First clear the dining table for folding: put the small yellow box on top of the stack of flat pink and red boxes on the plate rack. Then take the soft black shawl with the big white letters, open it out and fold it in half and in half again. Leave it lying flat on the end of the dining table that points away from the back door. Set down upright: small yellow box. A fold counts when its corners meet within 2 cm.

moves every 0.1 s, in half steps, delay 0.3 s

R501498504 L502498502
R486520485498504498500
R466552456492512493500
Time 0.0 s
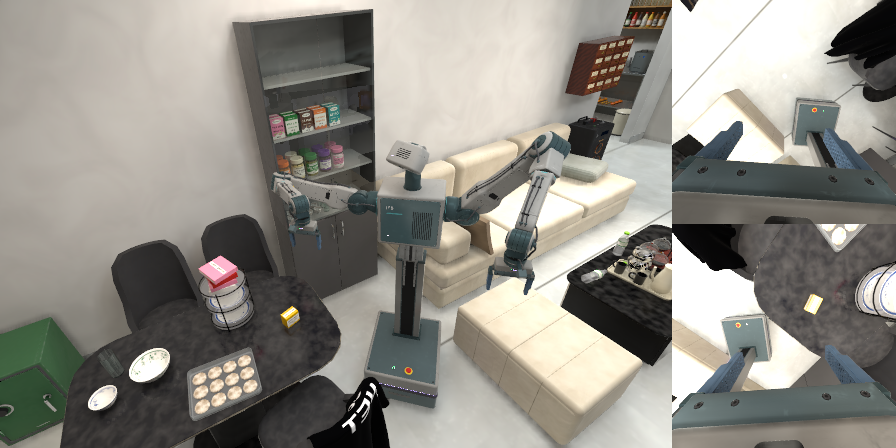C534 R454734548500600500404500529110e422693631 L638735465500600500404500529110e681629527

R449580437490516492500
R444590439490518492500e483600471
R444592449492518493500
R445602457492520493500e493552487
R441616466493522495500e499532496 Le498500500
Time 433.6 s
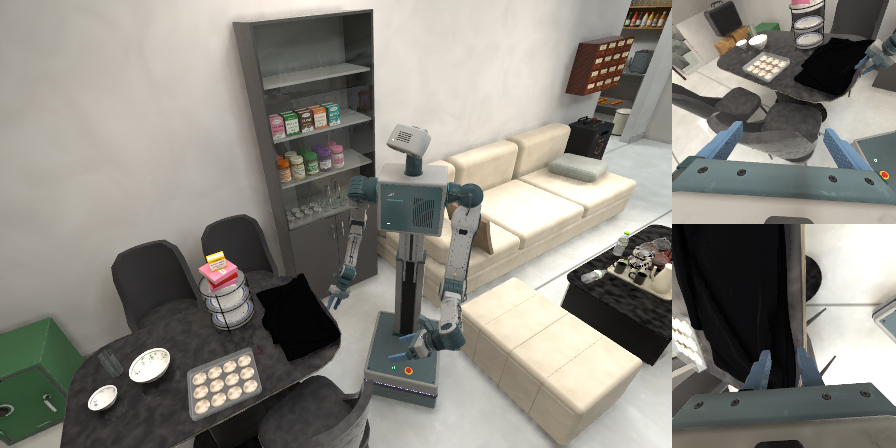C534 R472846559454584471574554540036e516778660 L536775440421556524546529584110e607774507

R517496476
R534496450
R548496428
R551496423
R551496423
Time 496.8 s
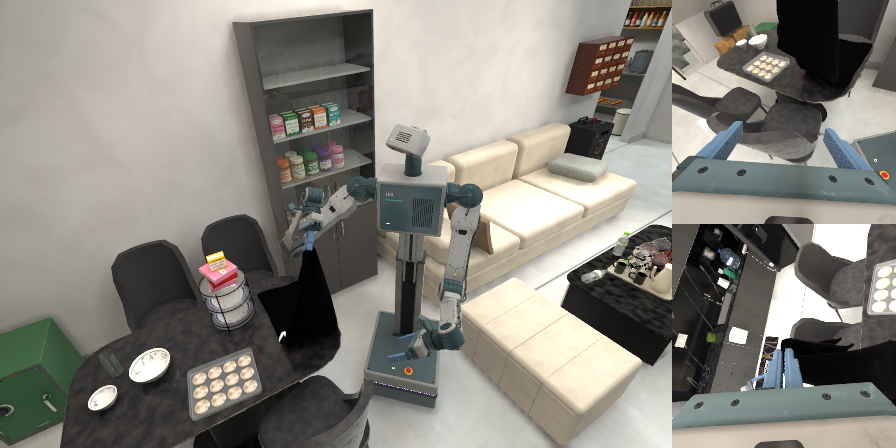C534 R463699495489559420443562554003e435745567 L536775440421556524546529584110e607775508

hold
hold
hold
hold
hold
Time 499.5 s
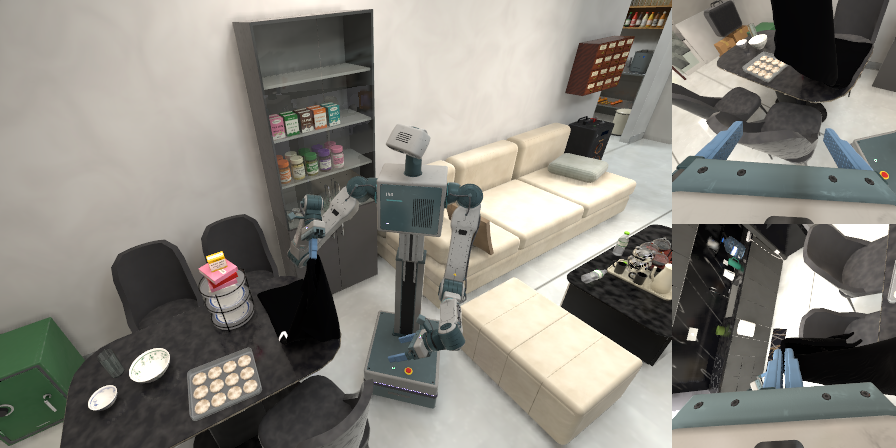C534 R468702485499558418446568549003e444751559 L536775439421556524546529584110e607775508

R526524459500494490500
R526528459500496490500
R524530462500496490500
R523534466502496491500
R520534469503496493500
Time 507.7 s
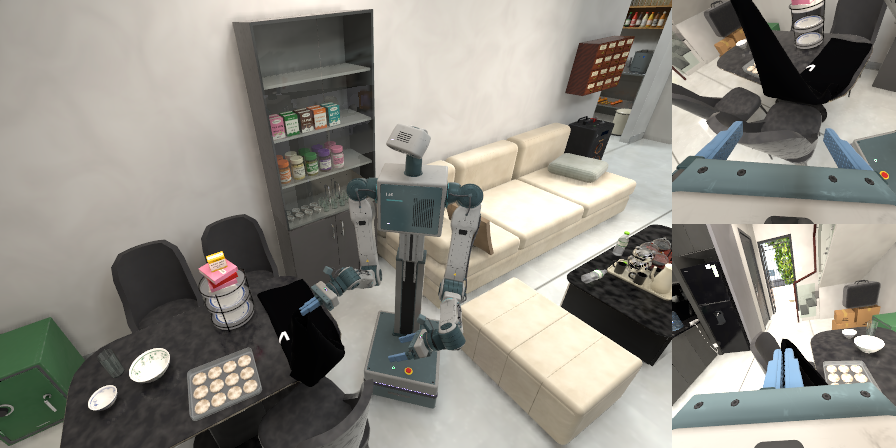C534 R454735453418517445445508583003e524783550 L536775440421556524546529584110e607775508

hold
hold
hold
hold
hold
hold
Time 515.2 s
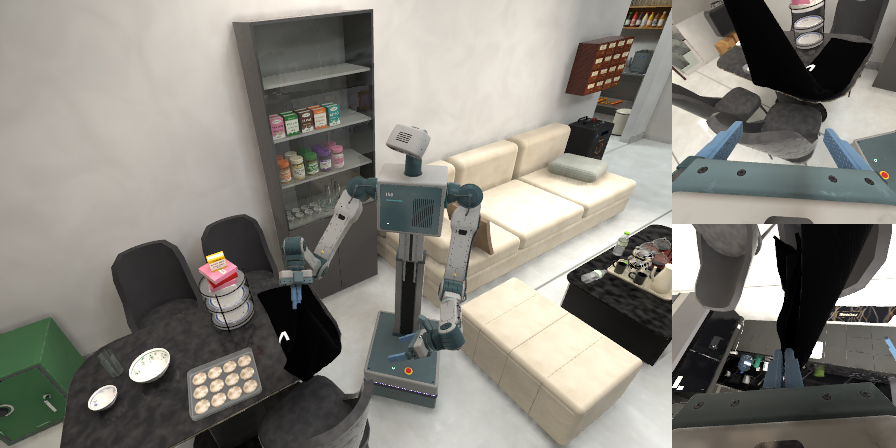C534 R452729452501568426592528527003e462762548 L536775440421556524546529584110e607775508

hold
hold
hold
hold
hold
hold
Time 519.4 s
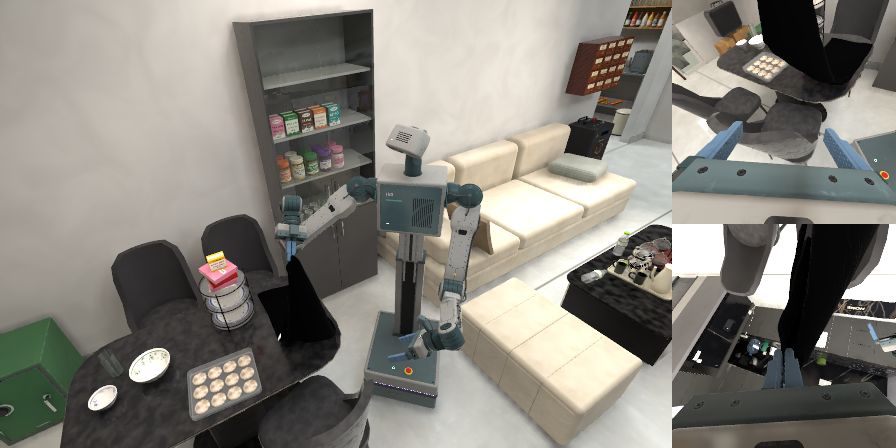C534 R448699481497559420589538524003e434743569 L536775440421556524546529584110e607775508

hold
hold
hold
R502496502498502502500
hold
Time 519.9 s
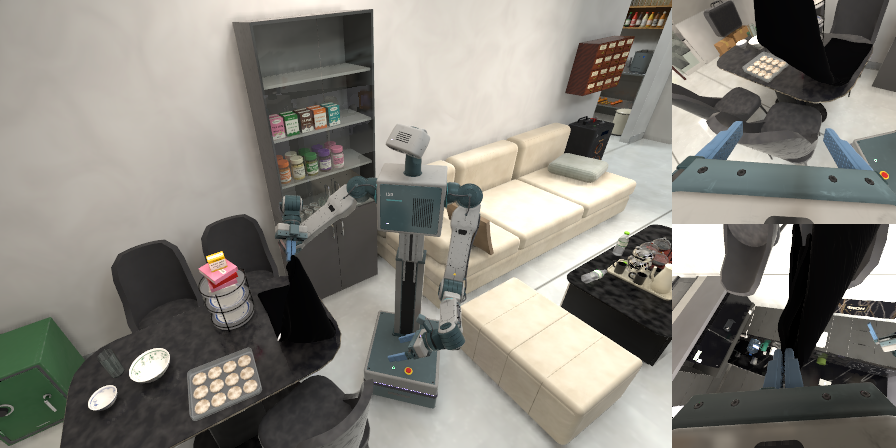C534 R448699481497559420589538524003e433743569 L536775440421556524546529584110e607775508

R505496503
R505494503500500500500
hold
hold
hold
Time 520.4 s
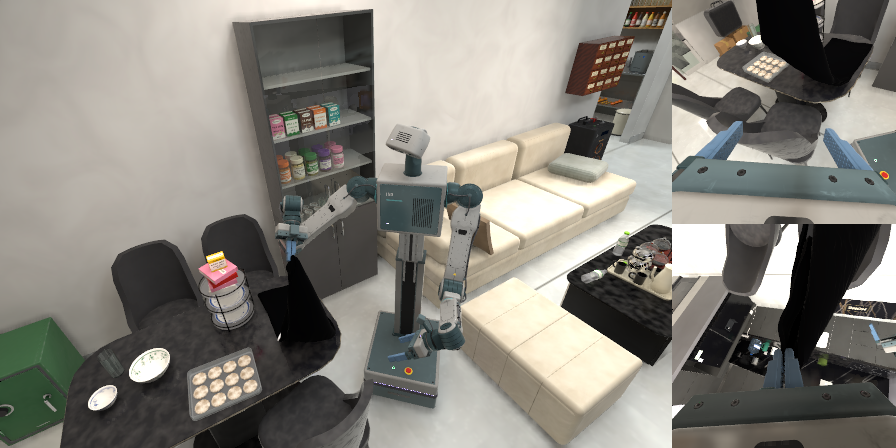C534 R448699481495559419589539524003e434743569 L536775440421556524546529584110e607775508

hold
hold
hold
hold
hold
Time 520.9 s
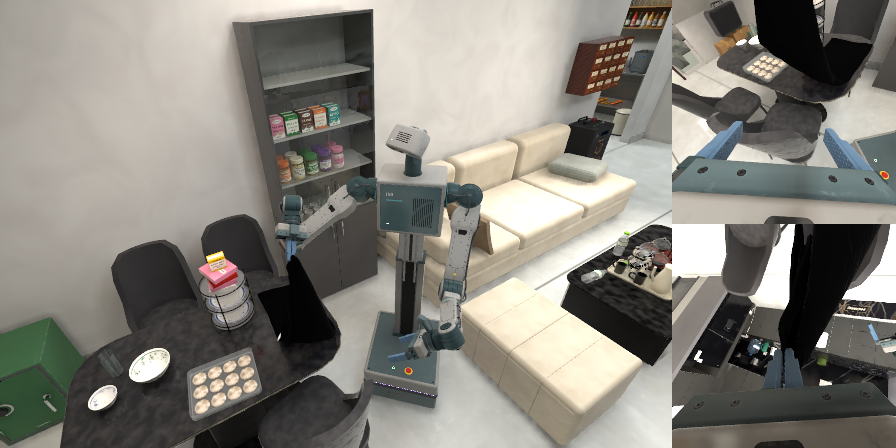C534 R448699481496559420589539524003e434743569 L536775440421556524546529584110e607775508

hold
hold
hold
hold
R500526502502500500500
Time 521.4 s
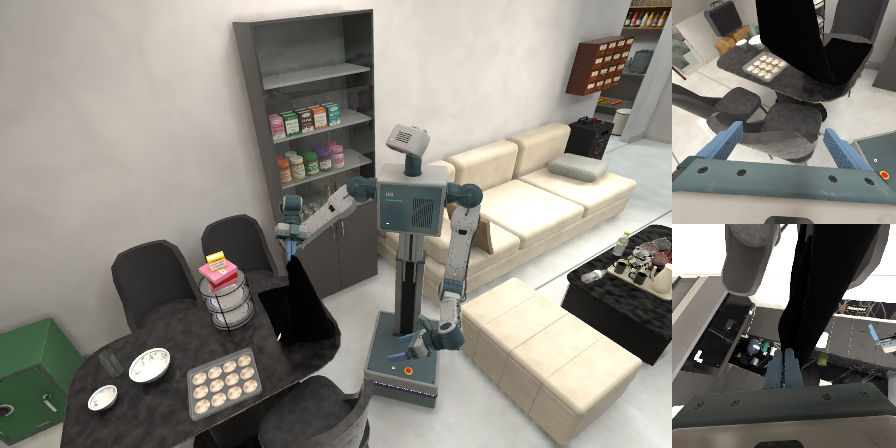C534 R448699481496559420589539524003e434743569 L536775440421556524546529584110e607775508

R498554500506500499500
R494578501510498498500
R493582504512498497500
R493582508512498497500
R492582510512500497500
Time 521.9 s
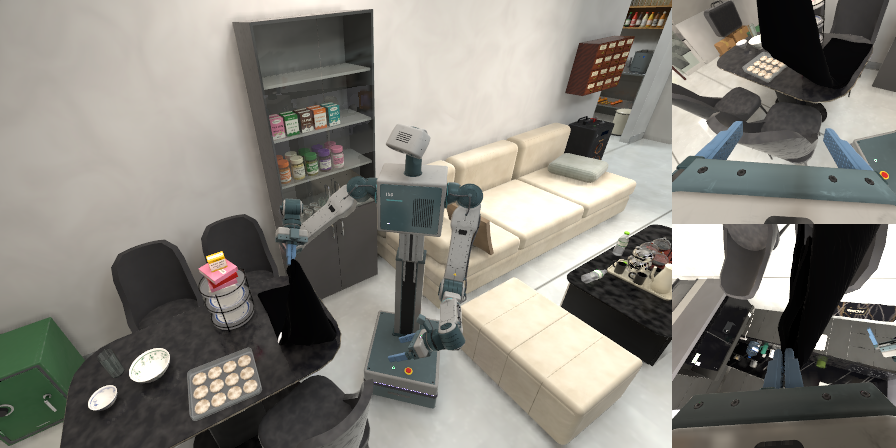C534 R448705481496561421589538525003e434745571 L536775440421556524546529584110e607775508

R491580514512500499500
R488580519512500499500
R487578525514502499500
R483578533514502499500
R480574539516502500500
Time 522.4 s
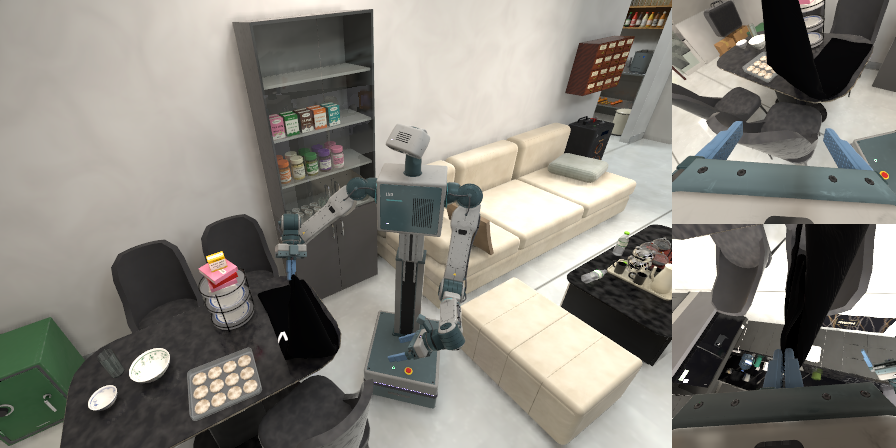C534 R445723482498568427589534529003e434750582 L536775440421556524546529584110e607775508

R476570542517502502500
R473566547517502504500
R472564551519504504500
R469560556519504504500
R470558558521504504500
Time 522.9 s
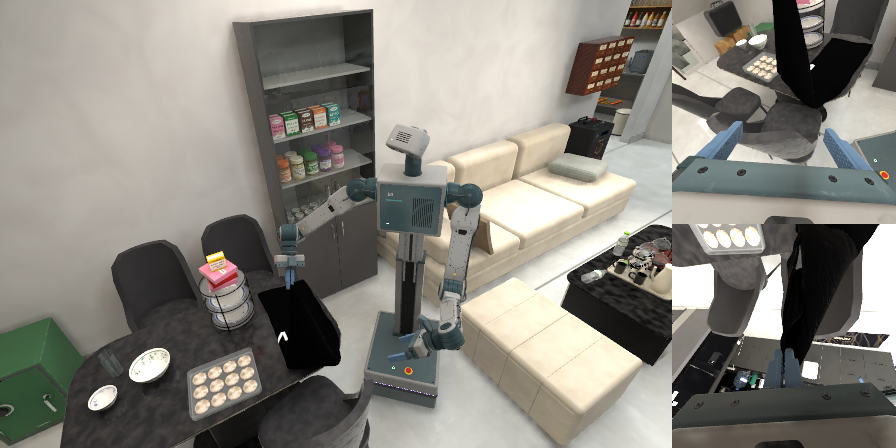C534 R440741489497576435590531532003e433751597 L536775440421556524546529584110e607775508

R468556558521502504500
R466556561521502504500
R466554561521502504500
R467554563523502503500
R471554562523502503500
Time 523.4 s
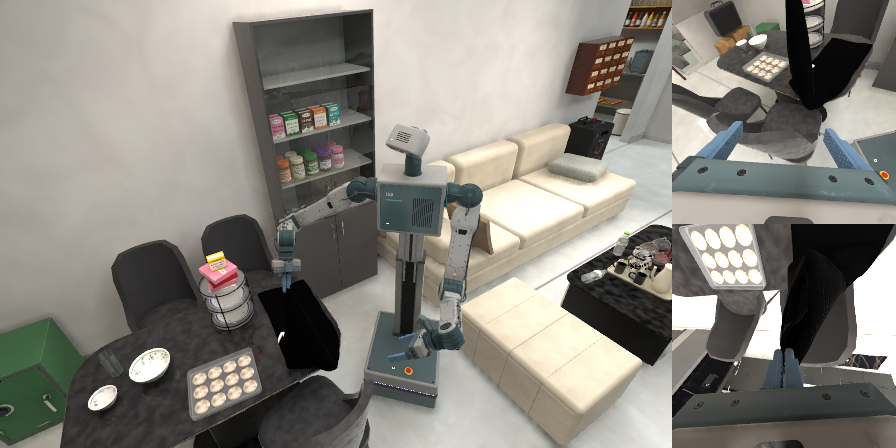C534 R433755501493585448589529534003e428743611 L536775440421556524546529584110e607775508

R471556562523502501500
R470556560521502502500
R472556559520502500500
R474558559520502500500
R474558559520502500500
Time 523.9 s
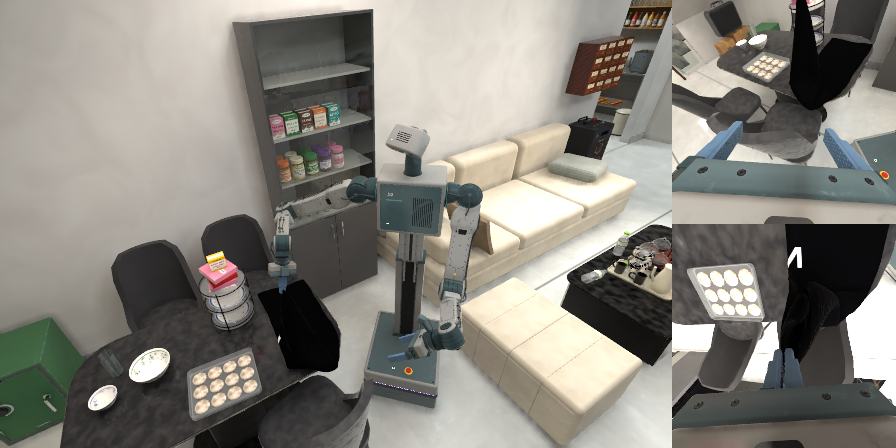C534 R425768513490592463589525537003e425731623 L536775440421556524546529584110e607775508

R474558559518500498500
R474558559516500499500
R474558559516500499500
R474558559516502499500
R476558557514502499500
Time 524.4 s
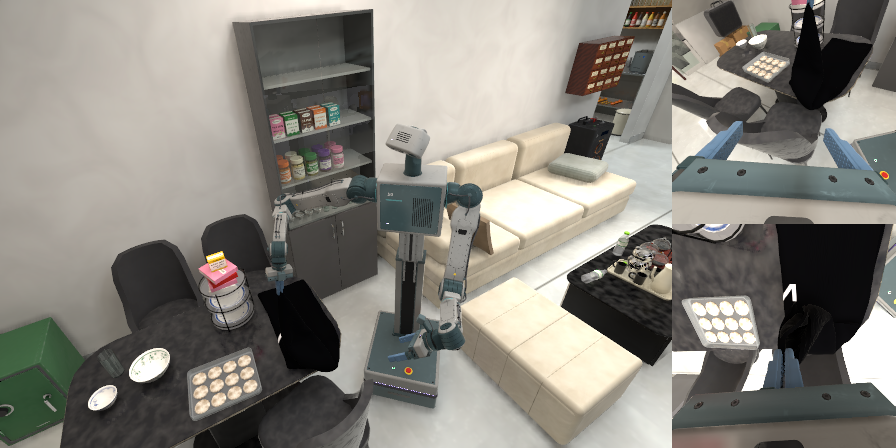C534 R418782525490597476590519540003e424723628 L536775440421556524546529584110e607775508

R476558557512500499500
R476558557510500498500
R476558557510500498500
R476558557510500498500
R477558554508500498500
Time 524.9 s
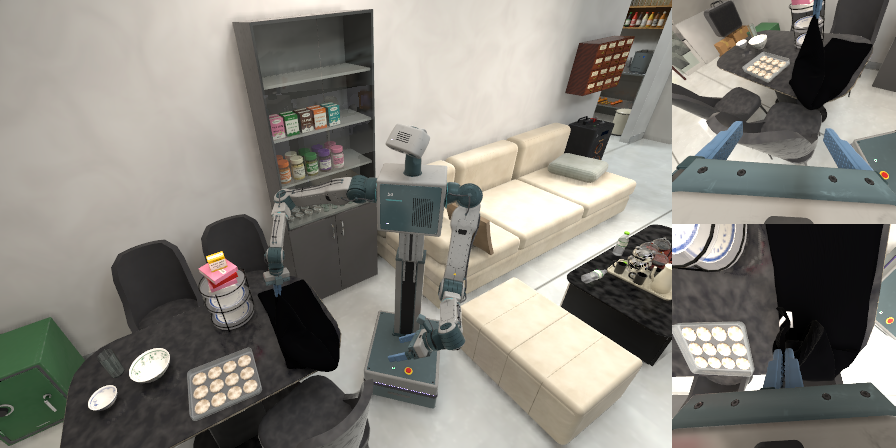C534 R413794536490599486590515541003e424719632 L536775440421556524546529584110e607775508

R475558555506500501500
R477558554506500501500
R477558554
R475558555504500499500
R475558555502500502500
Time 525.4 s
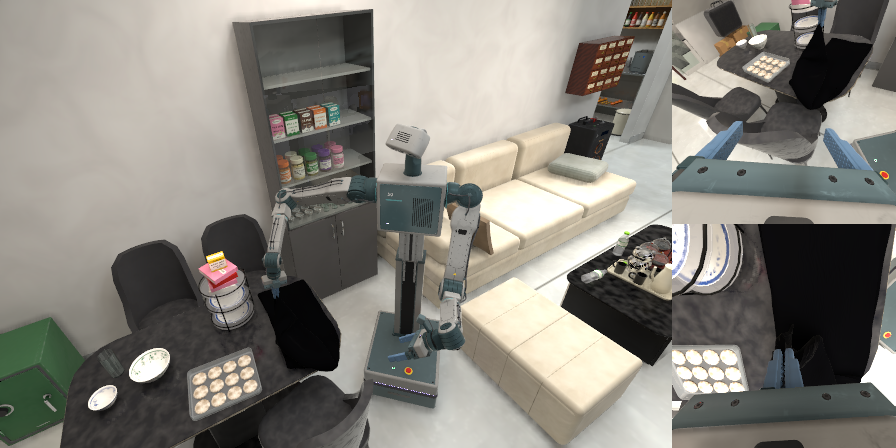C534 R406809549491599492590511541003e425719635 L536775440421556524546529584110e607775508

R477560552502500502500
R476560550
R478562548500500502500
R477562546
R479564544499500504500
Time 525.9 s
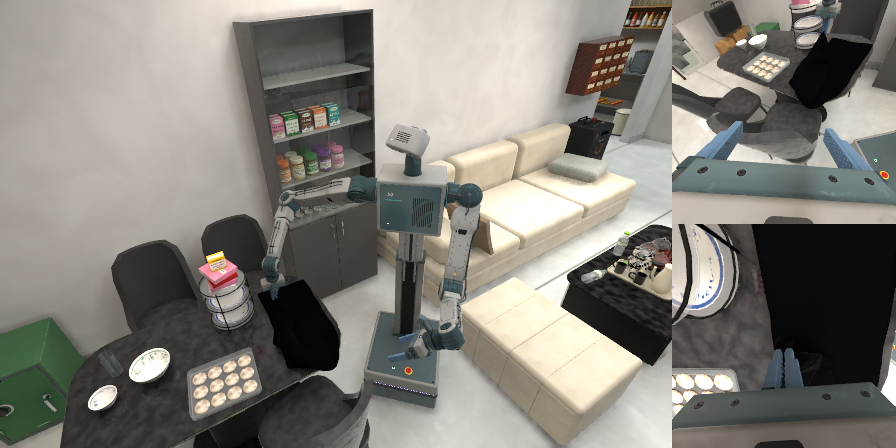C534 R400823560491599495590510542003e428725639 L536775440421556524546529584110e607775508

R482568541
R486566538499500504500
R493546526
R497520515
hold
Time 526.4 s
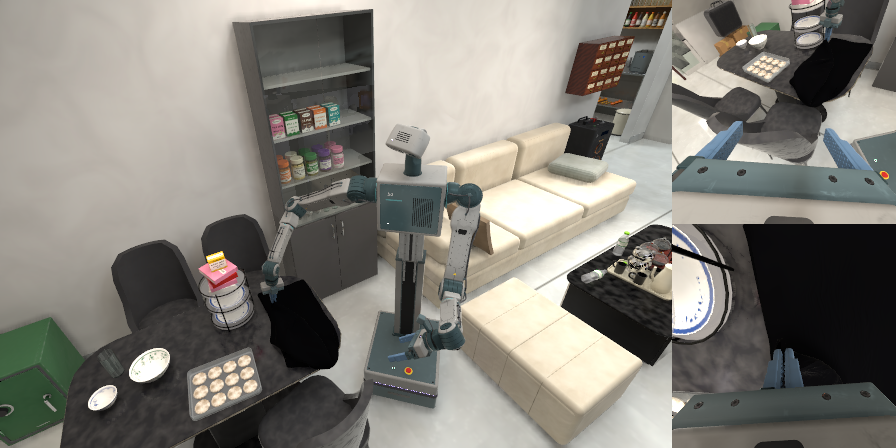C534 R395837568489599494590512542003e435736643 L536775440421556524546529584110e607775508

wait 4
R500496502
hold
R500496500
hold
hold
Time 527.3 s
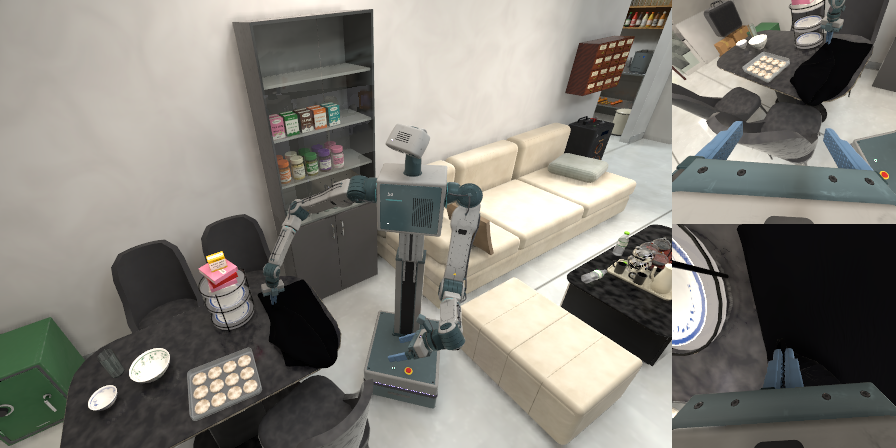C534 R394843571488599494590513542003e438742643 L536775440421556524546529584110e607775508

hold
R502506502500514498500
R504514499499528496500
R506522499499538496500
R505524497499540496500
